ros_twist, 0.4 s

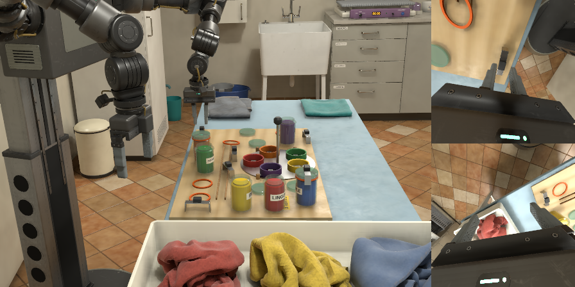R 500 -397 1068, 0 0 -100, 0 100 0, 110. L 369 304 925, 0 0 -100, -95 -32 0, 28. Base. Camera 1059 -1341 1522, -34 87 -36, 94 35 -4

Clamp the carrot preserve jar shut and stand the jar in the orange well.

right_twist: {linear: {x: 0.000, y: 0.000, z: 0.000}, angular: {x: 0.00, y: 0.00, z: 0.00}}
right_gripper: {position: 0.110}
left_twist: {linear: {x: 0.004, y: 0.000, z: -0.045}, angular: {x: 0.00, y: 0.00, z: 0.00}}
left_gripper: {position: 0.028}
cmd_vel: {linear: {x: 0.000, y: 0.000}, angular: {z: 0.000}}
